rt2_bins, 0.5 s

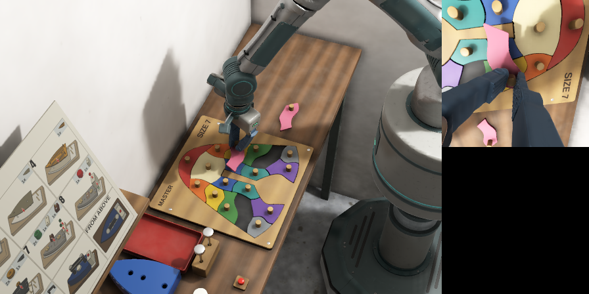R 506 244 56, 7 0 -100, 93 -36 6, 13. Camera 76 1197 1336, 28 -56 -78, -92 -39 -5

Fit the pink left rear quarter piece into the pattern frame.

0 91 208 127 130 127 149 228
